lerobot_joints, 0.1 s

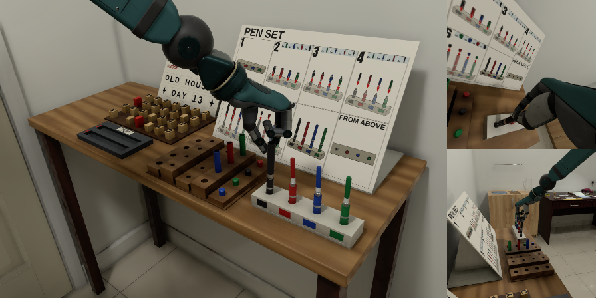R joints 20 34 99 6 0, 658 -201 929, 5 -2 -100, 94 -34 6, 0, tips 17 39 123, 17 51 125, 7 45 69. Torso joints 605. Camera 322 -692 1257, 39 78 -48, 88 -48 -7
{"j1.pos": 20.0, "j2.pos": 34.3, "j3.pos": 99.2, "j4.pos": 6.2, "j5.pos": 0.0, "grip.pos": 0, "thumb_x.pos": 16.5, "thumb_y.pos": 39.1, "thumb_z.pos": 122.9, "index_x.pos": 17.1, "index_y.pos": 51.1, "index_z.pos": 124.6, "middle_x.pos": 6.6, "middle_y.pos": 44.5, "middle_z.pos": 69.2, "t1.pos": 605.0}

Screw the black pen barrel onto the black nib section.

{"j1.pos": 20.0, "j2.pos": 34.4, "j3.pos": 99.1, "j4.pos": 6.2, "j5.pos": 0.0, "grip.pos": 8, "thumb_x.pos": 16.5, "thumb_y.pos": 29.1, "thumb_z.pos": 123.9, "index_x.pos": 15.2, "index_y.pos": 61.1, "index_z.pos": 125.6, "middle_x.pos": 6.6, "middle_y.pos": 44.4, "middle_z.pos": 68.4, "t1.pos": 604.9}
